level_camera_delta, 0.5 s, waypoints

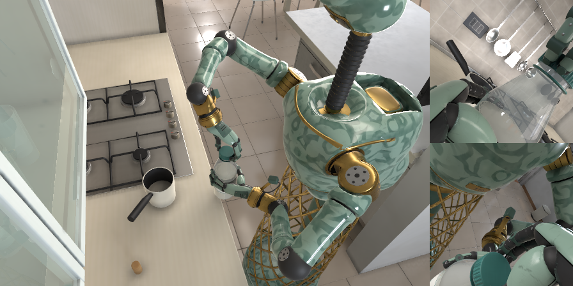R 35 681 568, -3 100 3, 79 5 -61, 35, tips 10 14 104, 18 62 105, 4 62 105. L 31 772 575, -34 0 94, 94 0 34, 62, tips 12 -3 104, 17 -77 105, 3 -77 105. Camera 910, 0 75 66, 100 0 0

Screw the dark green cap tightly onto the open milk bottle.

R499501503500602501485t506530491i499481495m500490497 L500499500500499500485t506469497i501519500m501511499
